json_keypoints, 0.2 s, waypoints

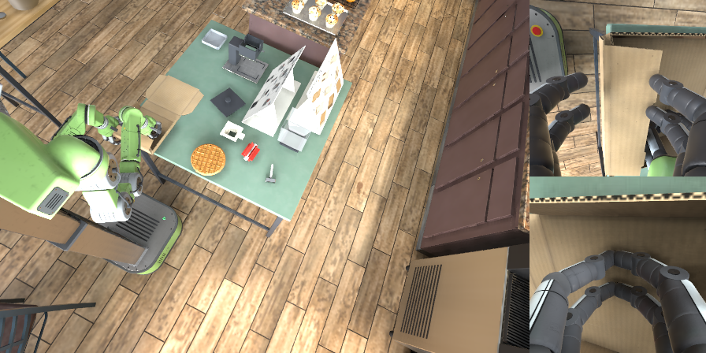R 466 -4 774, 32 1 -95, -95 -1 -32, 0, tips 18 -7 146, 18 2 144, -18 2 143, -18 -7 146. L 351 99 834, 27 0 -96, 96 1 27, 60, tips 18 38 147, 18 -37 146, -18 -37 146, -18 39 146. Base. Camera -22 -723 2064, 38 7 -92, 43 -89 11
{"right": {"points": [427.1, -5.2, 887.7, 475.0, -3.7, 777.3, 456.0, -3.8, 770.9], "thumb": [18.4, -7.1, 146.4], "index": [18.4, 1.7, 144.0], "middle": [-18.4, 1.6, 143.4], "ring": [-18.4, -7.2, 145.8]}, "left": {"points": [318.5, 99.1, 950.1, 388.9, 99.9, 845.0, 312.2, 98.9, 823.8], "thumb": [18.3, 38.1, 147.0], "index": [18.4, -37.5, 146.3], "middle": [-18.4, -37.3, 146.2], "ring": [-18.4, 39.3, 146.4]}, "base": [0.0, 0.0, 0.000]}

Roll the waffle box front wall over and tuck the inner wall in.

{"right": {"points": [426.7, -7.0, 871.0, 471.8, -6.7, 759.4, 452.2, -6.9, 753.3], "thumb": [18.4, 19.0, 130.8], "index": [18.4, -28.2, 123.3], "middle": [-18.4, -28.9, 122.1], "ring": [-18.4, 30.2, 121.4]}, "left": {"points": [321.2, 98.1, 943.4, 391.1, 99.1, 838.1, 314.5, 98.1, 817.1], "index": [18.4, -37.1, 146.3], "middle": [-18.4, -37.0, 146.2], "ring": [-18.4, 39.2, 146.7]}, "base": [0.0, 0.1, 0.000]}
